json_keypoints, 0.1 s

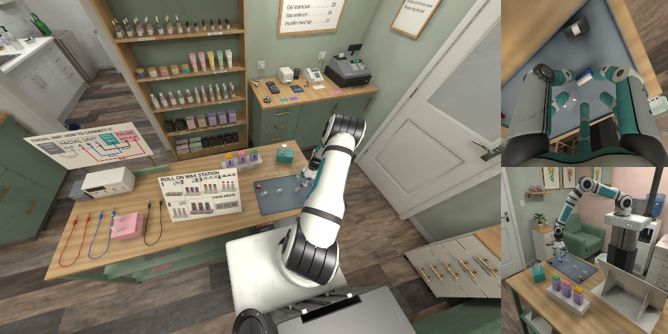R 500 -337 70, 0 0 -100, -100 6 0, 56, tips 0 -36 146, 35 -11 147, 21 29 147, -21 29 147, -35 -12 147. Base. Head -14 53. Camera 15 166 1003, 59 -15 -80, -25 -97 0
{"arm": {"points": [499.9, -336.9, 189.8, 537.9, -338.9, 69.8, 462.0, -334.4, 69.8], "thumb": [0.0, -35.9, 146.3], "index": [34.8, -11.2, 146.6], "middle": [21.2, 29.3, 146.6], "ring": [-20.9, 29.2, 146.6], "little": [-34.8, -11.6, 146.6]}, "base": [0.0, 0.0, 0.000], "head": [-0.249, 0.920]}

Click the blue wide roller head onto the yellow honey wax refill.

{"arm": {"points": [499.0, -336.9, 188.8, 537.1, -338.8, 68.8, 461.0, -334.4, 68.7], "thumb": [0.0, -36.2, 146.7], "index": [35.5, -11.1, 146.7], "middle": [21.2, 29.1, 146.6], "ring": [-20.7, 29.2, 146.6], "little": [-34.6, -11.6, 146.7]}, "base": [-0.2, 0.2, 0.000]}
